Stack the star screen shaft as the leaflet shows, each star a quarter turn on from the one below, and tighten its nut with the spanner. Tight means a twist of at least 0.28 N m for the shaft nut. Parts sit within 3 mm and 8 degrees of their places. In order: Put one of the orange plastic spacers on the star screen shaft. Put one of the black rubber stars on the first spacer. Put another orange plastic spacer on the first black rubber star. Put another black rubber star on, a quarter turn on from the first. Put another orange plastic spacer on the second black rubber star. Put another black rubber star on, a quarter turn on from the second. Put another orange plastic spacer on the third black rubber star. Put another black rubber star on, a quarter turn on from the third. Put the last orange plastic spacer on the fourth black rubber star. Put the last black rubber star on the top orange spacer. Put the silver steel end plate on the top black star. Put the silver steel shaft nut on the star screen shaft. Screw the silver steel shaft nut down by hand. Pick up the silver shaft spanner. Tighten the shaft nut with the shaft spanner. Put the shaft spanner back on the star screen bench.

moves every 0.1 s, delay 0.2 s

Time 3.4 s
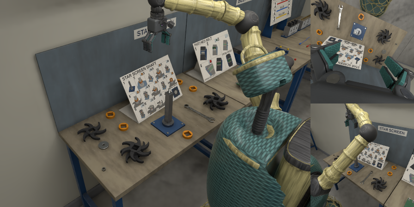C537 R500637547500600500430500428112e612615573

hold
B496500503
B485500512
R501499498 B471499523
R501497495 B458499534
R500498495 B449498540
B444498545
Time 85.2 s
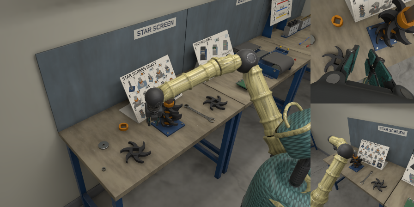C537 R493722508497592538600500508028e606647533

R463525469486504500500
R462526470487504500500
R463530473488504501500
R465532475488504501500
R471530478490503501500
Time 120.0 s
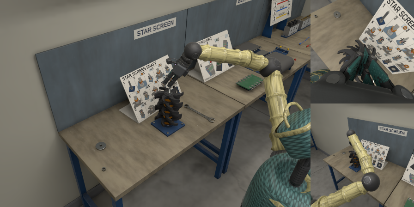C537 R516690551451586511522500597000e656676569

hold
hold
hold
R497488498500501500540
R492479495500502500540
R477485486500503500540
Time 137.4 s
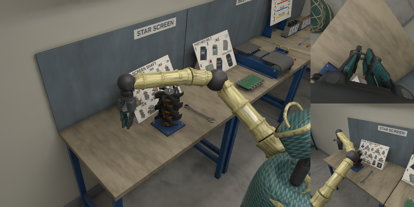C537 R465718504496600491406500533015e578680543

R534474534498494500500
R534475534498494500500
R535474533498494500500
R537474533498494500500
R538475534497494500500
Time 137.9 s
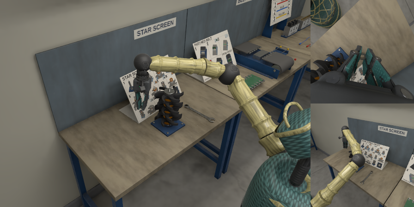C537 R483703523496599487403499523015e596679555

R537477535497494499500
R537480534498495499500e533492508
R537482534499495499500e536489506
R537484534499494500500e535489504
R532495532498495500500e532496506
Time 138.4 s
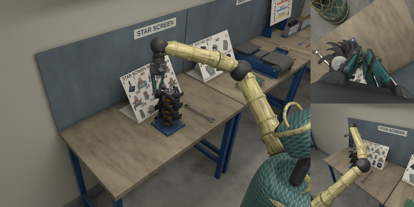C537 R503691541497598482401500513015e615677563

R527505526498497500500
R518510517499498499500
R509511508500498499500
R502507502
hold
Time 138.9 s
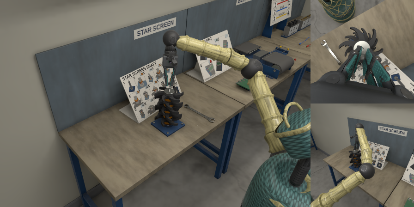C537 R518691555499598479400500506015e630677567

hold
hold
hold
R500499499
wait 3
R499501494
R499503490
R499504491
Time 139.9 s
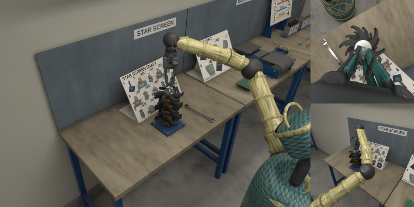C537 R518692555499598479400500505015e631678568

R499503494
R500502496
R501501496501500500500
R501501496507500500500
R500502496513500499500e503483491
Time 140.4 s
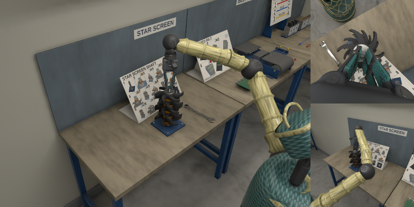C537 R517694552499598479400500505015e631678568

R499503496514500499500e504477488
R499504497512500500500e503483490
R500505498506500500500
R500504499501504500500
R499501499500522500500
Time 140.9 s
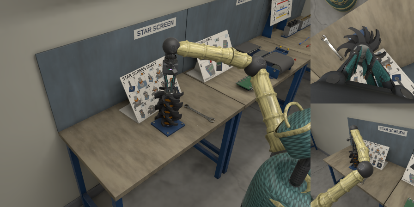C537 R518696551500600499400500505015e633671564

R499500499500541500500
R499500499500550500500
R499499499500553500500
R499499499500554500500
R499499499500554500500
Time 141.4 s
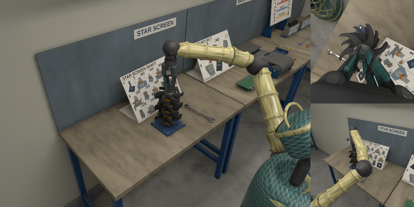C537 R518697551500600500416500554015e634667561

R499499499500554500500
R499499499500554500500
R499499499500551500500
R499499498500547500500e501489491
R498499498500547500500e500491492
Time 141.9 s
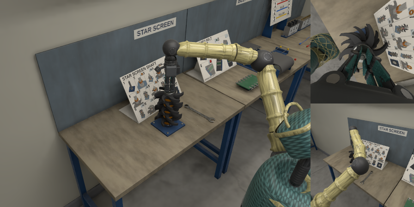C537 R518697551500600500504500600015e636658555

R498499498500550500500e500487488
R498499498500553500500
R498499498500554500500
R499499498500554500500
R499499498500554500500
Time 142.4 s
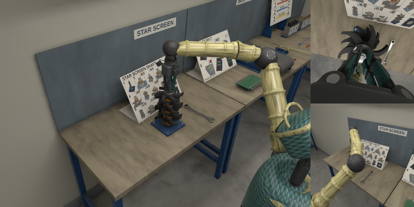C537 R518697551500600500583500555015e637651549

R499499499500554500500
R499499499500554500500
R499499499500554500500
R499499499500554500500
R499499499500554500500
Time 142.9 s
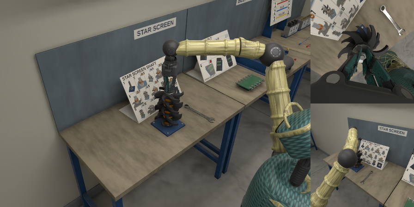C537 R518697551500600500590500457015e637640536

R499499499500554500500
R499499499500541500500
R499499499500519500500
hold
hold
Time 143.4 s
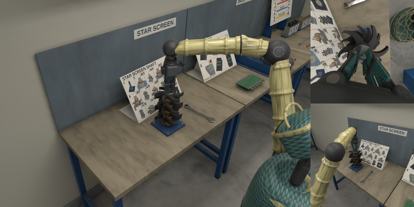C537 R518697551500600500516500401015e634630521

R499499499500500500516
hold
hold
hold
R500500500500496500500
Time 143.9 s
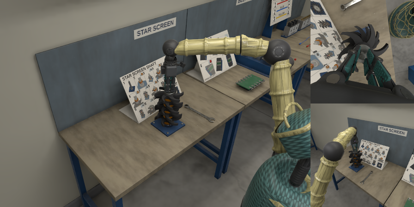C537 R518697551500600500512500401031e634629520

R500500500500476500500
R500500500500456500500
R500500501500447500500
R500499500500445500500
R500499499500445500500
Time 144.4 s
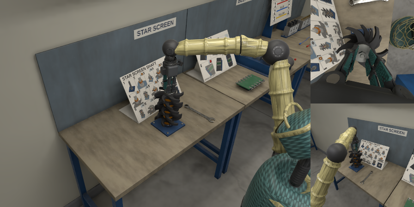C537 R518697551500600500545500411031e635633526

R500500500500446500500
R500501500500446500500
R500500499500445500500
R500499499500445500500
R500500499500446499500
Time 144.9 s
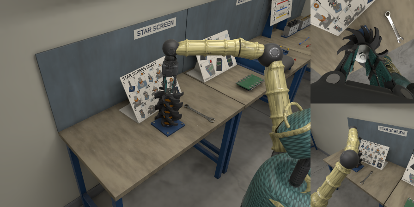C537 R518697551500600500600500494031e638644542

R500500499500446499500
R499500499500445500500
R500500500499445500500
R500501499499446500500
R500500499500446500500
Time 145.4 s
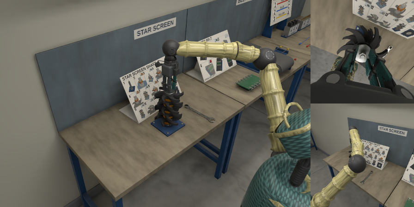C537 R518697551500600501555499584031e637655552

R500499499500447500500
R500500499500448500500
R500500500500448500500
R500500500500448500500
R500500500500449500500
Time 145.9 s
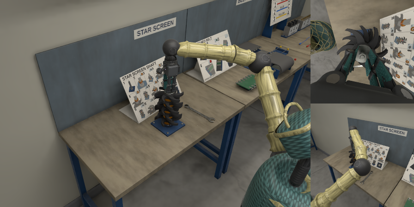C537 R518697551500600500457500590031e635664560

R499500499500464500500
R499500499500485499500
R500499499
R500499499500500500469
hold
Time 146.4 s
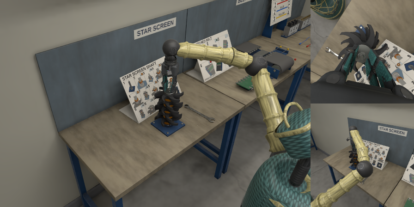C537 R517697551500600500408500539031e633670563

hold
R499500499
R499500499500501500500
R499500499500515500500
R499500498500536500500
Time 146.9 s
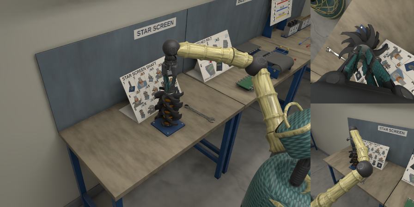C537 R518697551500600500408500539015e633670563

R499500499500548500500
R499500499500551500500
R499500499500551500500
R499500499500551500500
R499500498500552500500
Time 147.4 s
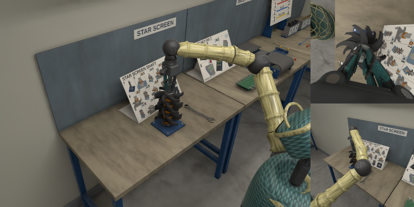C537 R518697551500600500442500581015e635665560

R499500498500551500500
R499500498500551500500
R499500498500551500500
R499500499500551500500
R499500499500551500500
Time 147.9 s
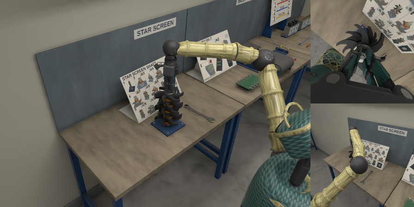C537 R518697551500600500543500590015e637656553

R499500499500551500500
R499500499500551500500
R499500499500551500500e499483482
R499500499500551500500
R499500499500551500500
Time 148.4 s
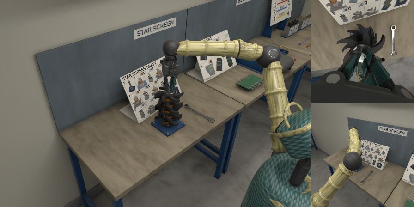C537 R518697551500600500599500516015e638646544

R498500499500550500500
R498500499500550500500
R499500500500551500500
R499500500500551500500
R499500499500550500516
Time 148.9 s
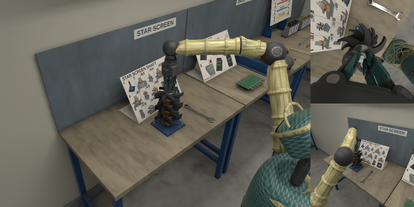C537 R518697551500600500569500428015e636636532

R499500499500535500500
R499500500500514500500
R500500501500503500500
hold
hold
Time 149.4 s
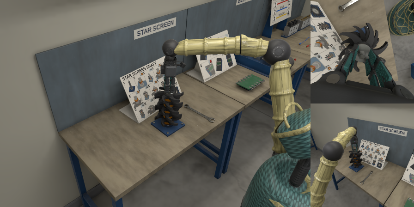C537 R517697550500600500506500400031e633629519

R500499499500476500500
R500500500500453500500
R500501501500446500500
R500500499500446500500
R500499498500446500500
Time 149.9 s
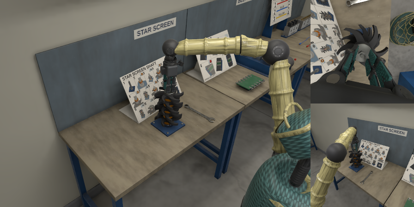C537 R518697551500600500539500408031e635632526

R500500500500445500500
R500501500500445500500
R500501499500446500500
R500500499500446500500
R500500500500445500500
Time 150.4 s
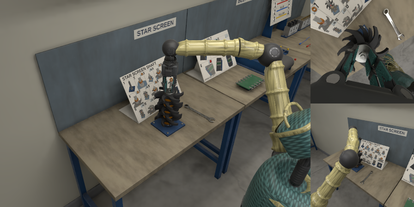C537 R518697551500600500599500488031e637644541

R500500500500446500500
R500500500500446500500
R500500500500445500500
R499500500500446500500
R500500500500447499500
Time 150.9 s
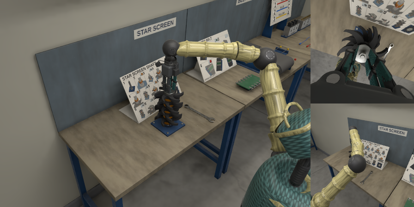C537 R518697551500600501561500579031e637655552

R500500499500450499500
R500500499499468500500
R500500500500488500500
R500500499500498500500
R499499498500500500469
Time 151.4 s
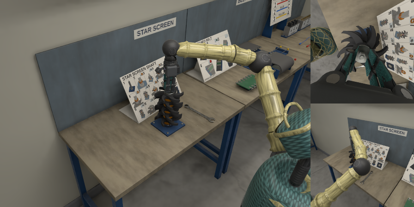C537 R517697551500600500477500597031e635663559

hold
hold
hold
R499500500500503500500
R499500500500520500500
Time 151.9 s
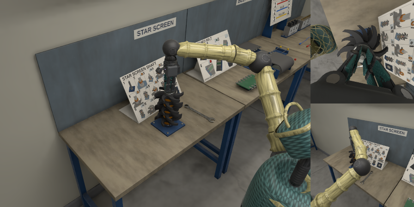C537 R518697551500600500475500597015e635663559

R499500499500540500500
R499500499500551500500
R499500499500555500500
R499500499500556500500
R499500499500555500500
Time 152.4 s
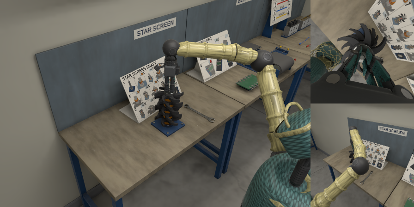C537 R518697551500600500525500597015e636658555

R499500500500555500500
R499500500500555500500
R498500500500555500500
R498500499500554500500
R498500499500554500500
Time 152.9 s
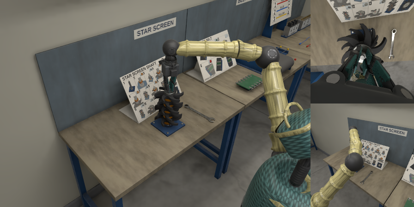C537 R518697551500600500596500526015e638648546

R498500499500555500500
R498500499500555500500
R498500499500555500500
R498500499500555499500
R498500499500553499516
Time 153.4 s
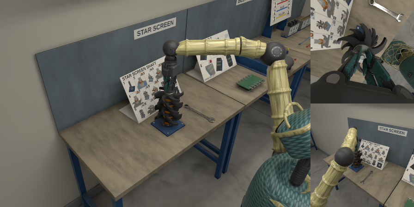C537 R518697551500600500571500430015e637637532

R498499499500536500500
R498499499501514500500
Re499500501
hold
hold
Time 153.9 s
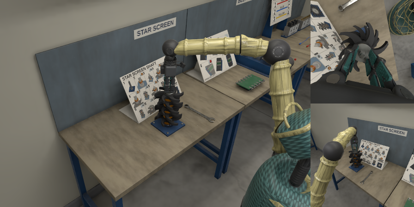C537 R517697550500600500505500400031e633629519

hold
hold
hold
hold
R500500500500477500500
R500500500500454500500
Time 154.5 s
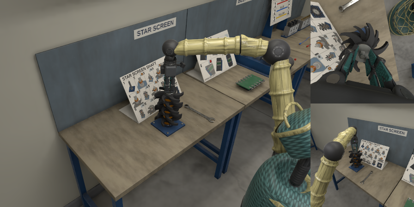C537 R517697551500600500505500400031e633629520

R501501501500447500500
R500501499500446500500
R500500498500446500500
R500500500500446500500
R500500501500446499500
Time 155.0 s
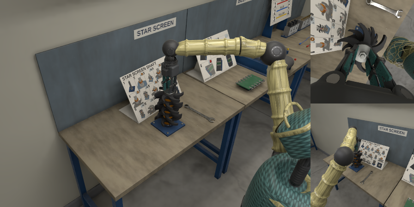C537 R517697550500600500579500439031e637637533

R500500499500446499500
R499500498499446500500
R500500500499447500500
R500500501500447500500
R500500499500446500500
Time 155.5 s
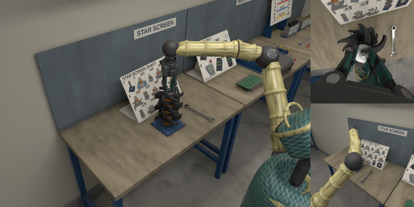C537 R517697551500600500593500537031e637648546

R500500498500446500500
R499500499500446500500
R500500500500446500500
R500500500500446500500
R500500500500446500500
